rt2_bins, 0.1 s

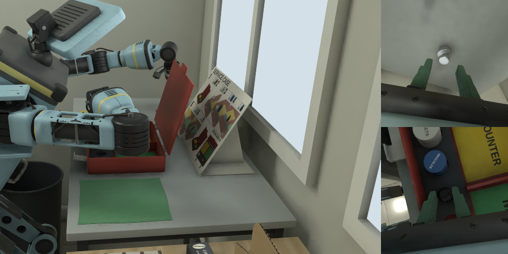R 321 21 889, 2 47 -88, 100 -5 0, 28. L 669 428 924, 27 6 -96, -21 98 1, 45. Base. Camera 275 -1501 1533, 22 91 -36, 98 -20 7

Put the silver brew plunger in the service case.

0 128 125 135 128 128 128 190 129 129 126 128 128 128 151 128 128 128
